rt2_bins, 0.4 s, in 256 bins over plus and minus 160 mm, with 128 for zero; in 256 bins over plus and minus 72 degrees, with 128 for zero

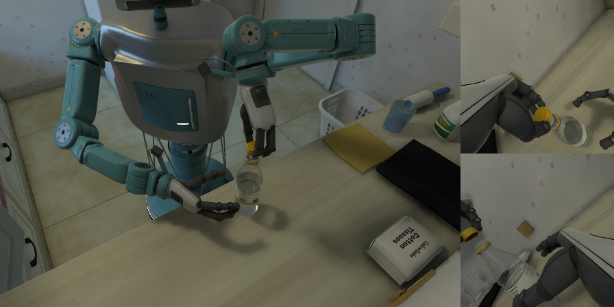R 464 268 945, -51 86 -2, 86 51 -1, 89, tips 15 -5 124, 21 99 125, 4 98 125. L 434 318 1083, 0 0 -100, -78 -63 0, 22, tips 15 -27 124, 24 -65 125, 6 -64 125. Camera 915 351 1577, -66 -12 -74, -21 98 4

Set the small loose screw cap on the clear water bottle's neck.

0 124 135 127 128 128 128 40 128 134 128 128 124 128 128 125 128 128 128 128 128 128 128 235 128 128 128 128 128 128 128 127 128
